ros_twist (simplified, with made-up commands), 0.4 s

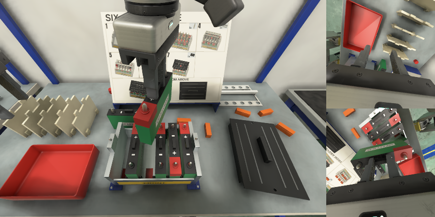R 316 13 272, 1 0 -100, -95 32 0, 28. L 320 342 217, 0 0 -100, 99 15 0, 50. Base. Head 0 49. Camera 119 0 432, 66 0 -75, 0 -100 0

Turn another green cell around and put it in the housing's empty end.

right_twist: {linear: {x: -0.070, y: 0.175, z: -0.007}, angular: {x: 0.01, y: 0.01, z: 0.67}}
right_gripper: {position: 0.000}
left_twist: {linear: {x: 0.000, y: 0.000, z: 0.000}, angular: {x: 0.00, y: 0.00, z: 0.00}}
left_gripper: {position: 0.050}
cmd_vel: {linear: {x: 0.000, y: 0.000}, angular: {z: 0.000}}
head: {pan: 0.00, tilt: 0.00}
